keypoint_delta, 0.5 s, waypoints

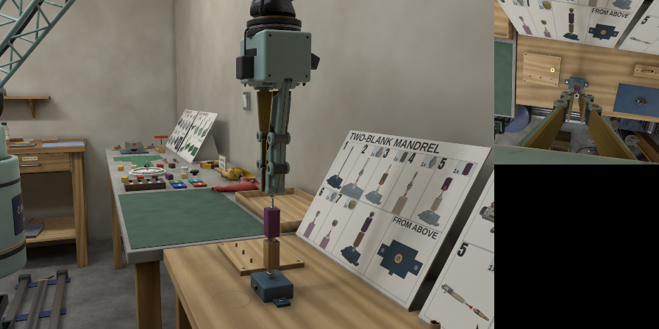R 44 138 729, 0 100 0, 33 0 -94, 13. Camera 346, 0 15 99, 100 0 0

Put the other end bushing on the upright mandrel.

R500504500502501494498500506
